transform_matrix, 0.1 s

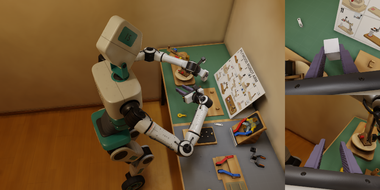R 448 -49 181, -9 90 -42, 99 10 1, 40. L 715 53 99, 64 19 -74, 29 -96 0, 35. Base. Camera -157 -921 1407, 22 59 -77, 91 -41 -5
right matrix: -0.048 0.995 -0.091 0.448 0.418 0.103 0.903 -0.049 0.907 0.005 -0.420 0.181; gripper: 0.040
left matrix: 0.711 0.292 0.640 0.715 0.218 -0.957 0.194 0.053 0.669 0.002 -0.744 0.099; gripper: 0.035
base: 0.000 0.000 0.000

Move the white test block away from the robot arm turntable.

left matrix: 0.711 0.293 0.640 0.715 0.220 -0.956 0.194 0.053 0.668 0.003 -0.744 0.102; gripper: 0.000
